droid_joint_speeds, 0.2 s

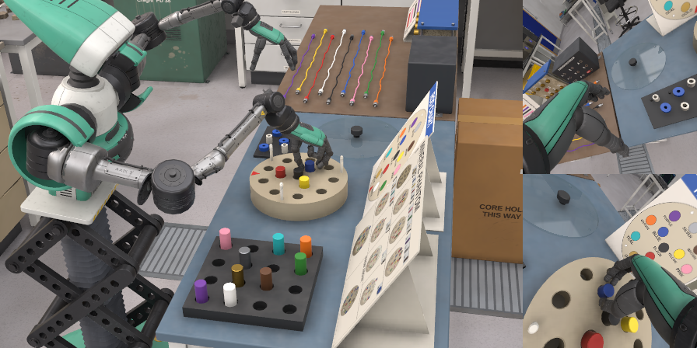R joints 84 7 -68 77 47 -77 41, 589 99 64, 0 0 -100, 92 39 0, 31, tips 15 24 124, 23 70 126, 6 70 125, -10 42 57, -22 42 53. L joints 100 100 -68 116 85 -78 25, 429 445 182, 0 0 -100, -99 -13 0, 96, tips 15 12 123, 21 -106 124, 4 -106 125, -13 -107 122, -28 -104 102. Torso joints 231. Base. Camera 849 -1540 1039, -20 83 -52, 98 20 -5

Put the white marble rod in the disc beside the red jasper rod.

[0.02, -0.01, 0.01, -0.01, 0.01, -0.02, -0.01, 0.67, 0.000, 0.000, 0.000, 0.000, 0.000, 0.000, 0.000, 0.000, 0.000, 0.000, -0.003, 0.014, 0.004, -0.010, 0.017, 0.00, 0.00, 0.00, 0.00, 0.00, 0.00, 0.00, 0.00, 0.000, 0.000, 0.000, 0.000, 0.000, 0.000, 0.000, 0.000, 0.000, 0.000, 0.000, 0.000, 0.000, 0.000, 0.000, 0.000, 0.000, 0.000, 0.00]
